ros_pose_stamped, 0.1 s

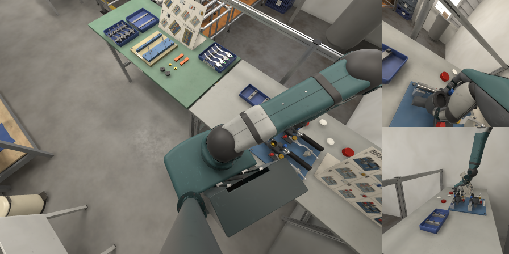R 54 -515 119, 0 0 -100, -4 -100 0, 26, tips 15 17 124, 15 73 125, 7 44 67. Base. Head -25 68. Camera -8 150 934, 34 -16 -93, -42 -91 0
pose: {position: {x: 0.0542, y: -0.5154, z: 0.1193}, orientation: {x: 1.000, y: -0.019, z: -0.001, w: 0.002}}
gripper: {position: 0.0260}
thumb: {thumb_x: 0.0155, thumb_y: 0.0173, thumb_z: 0.1239}
index: {index_x: 0.0151, index_y: 0.0725, index_z: 0.1247}
middle: {middle_x: 0.0066, middle_y: 0.0443, middle_z: 0.0671}
base: {forward: 0.0000, left: 0.0000, turn_left: 0.000}
head: {pan: -0.437, tilt: 1.188}

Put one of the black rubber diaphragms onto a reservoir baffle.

pose: {position: {x: 0.0554, y: -0.5148, z: 0.1181}, orientation: {x: 1.000, y: -0.019, z: 0.000, w: 0.002}}
gripper: {position: 0.0110}
thumb: {thumb_x: 0.0155, thumb_y: 0.0236, thumb_z: 0.1233}
index: {index_x: 0.0161, index_y: 0.0688, index_z: 0.1246}
middle: {middle_x: 0.0066, middle_y: 0.0443, middle_z: 0.0670}
